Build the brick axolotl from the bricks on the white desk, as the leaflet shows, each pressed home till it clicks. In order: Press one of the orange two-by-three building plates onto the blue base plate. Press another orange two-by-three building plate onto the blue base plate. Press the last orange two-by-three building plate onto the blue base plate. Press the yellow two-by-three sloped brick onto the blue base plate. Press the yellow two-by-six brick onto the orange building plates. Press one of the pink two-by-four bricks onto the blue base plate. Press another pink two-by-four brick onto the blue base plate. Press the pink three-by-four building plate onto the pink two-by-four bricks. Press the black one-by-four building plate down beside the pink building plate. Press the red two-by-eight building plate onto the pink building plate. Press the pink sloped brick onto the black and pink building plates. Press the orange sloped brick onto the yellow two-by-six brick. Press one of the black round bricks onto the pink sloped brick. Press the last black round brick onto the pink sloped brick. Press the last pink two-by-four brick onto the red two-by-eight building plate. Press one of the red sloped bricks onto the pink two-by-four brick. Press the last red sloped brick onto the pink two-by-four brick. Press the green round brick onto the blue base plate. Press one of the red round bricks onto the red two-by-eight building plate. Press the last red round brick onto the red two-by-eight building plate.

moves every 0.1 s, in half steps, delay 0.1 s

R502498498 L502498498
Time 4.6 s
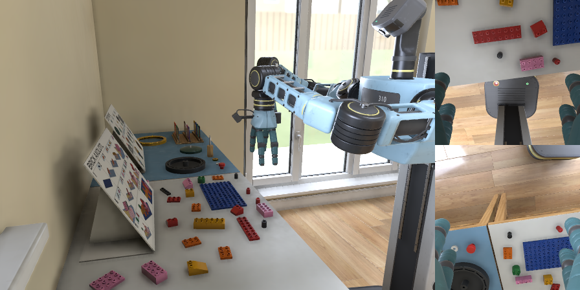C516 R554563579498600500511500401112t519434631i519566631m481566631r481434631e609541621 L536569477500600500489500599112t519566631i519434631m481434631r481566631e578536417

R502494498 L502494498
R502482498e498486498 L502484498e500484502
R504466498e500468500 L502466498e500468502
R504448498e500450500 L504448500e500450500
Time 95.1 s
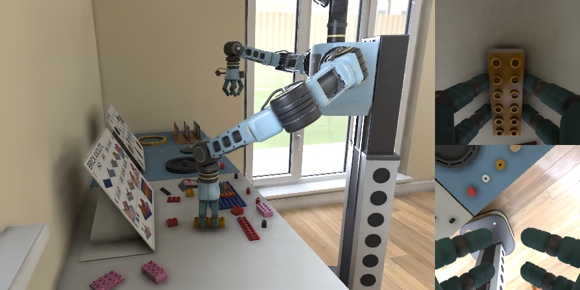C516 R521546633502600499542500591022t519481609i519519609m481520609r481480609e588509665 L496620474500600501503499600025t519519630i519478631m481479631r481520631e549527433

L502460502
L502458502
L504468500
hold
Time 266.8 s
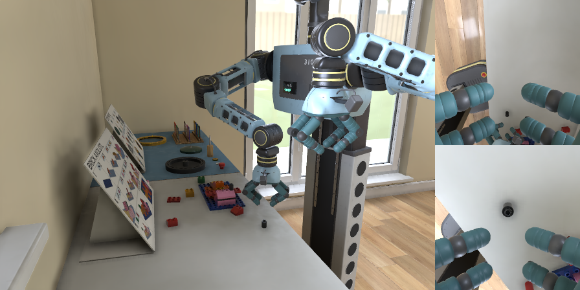C516 R539610477501600502403500524028t519478609i519522610m481522609r481478609e494529534 L557546404500600499403500474022t519519609i519481609m481481609r481519609e628517409

R500520502
R500534502t500505500i500494500m500495500r500505500
R500546502t500505500i500496499m500495500r500504500
R500548502t500505500m500495500
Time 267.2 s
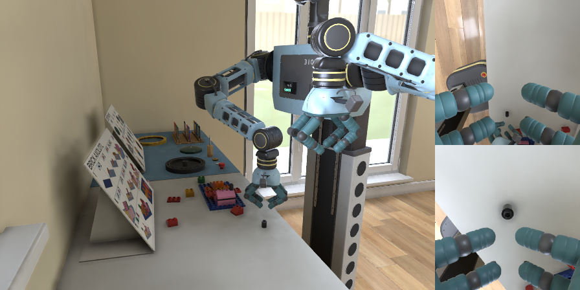C516 R539613477500600502403500524014t519483609i519514610m481517609r481486609e496531533 L557546404500600499403500474022t519519609i519481609m481481609r481519609e628517409

R500546504t500501499i500498499m500499499r500502499
R500536504t500502498i500495497m500496497r500505497
R498524504t500501499i500499499m500498499r500502499
R500514502t500503499i500497498m500496498r500503498
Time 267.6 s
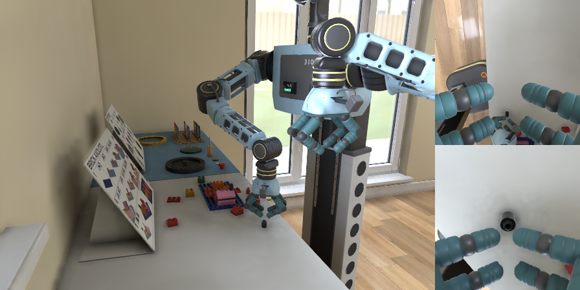C516 R539621477500600502403500524007t519487608i519511608m481513608r481490608e497535533 L557546404500600499403500474022t519519609i519481609m481481609r481519609e628517409

R500508502t500504501i500496501m500496501r500504501
R500506502t500504501
R500504502t500504501m500497501r500504501
R500504502t500505501i500497501m500496501r500503501
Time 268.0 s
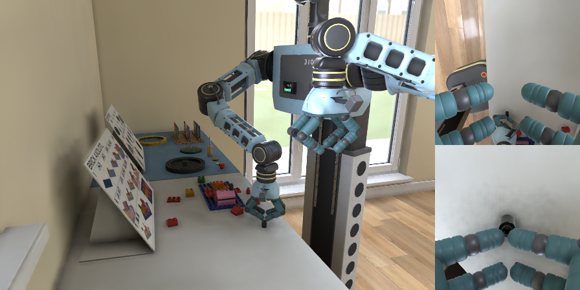C516 R539623477501600502403500524000t519491609i519507609m481509608r481493608e498535533 L557546404500600499403500474022t519519609i519481609m481481609r481519609e628517409

Rt500499500i500500501m500496500
R498502502t500501499i500499499m500500499r500501499
R498498502t500502498i500496497m500498497r500503497
R500490502t500503498i500496497m500497497r500504496
